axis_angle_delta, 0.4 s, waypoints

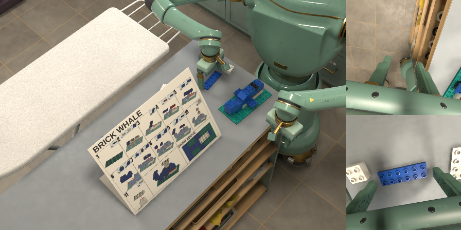R 405 -191 865, -1 0 -100, 100 -10 -1, 110. L 554 165 915, -1 1 -100, -29 -96 0, 48. Base. Camera 1298 337 2179, -42 -36 -83, -54 84 -8

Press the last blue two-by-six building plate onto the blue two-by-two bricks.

right position: 0.0 0.0 -1.1; rotation: 0.17 -0.92 0.34 0.2
left position: 0.0 0.0 0.0
base: 0.0 0.0 0.0
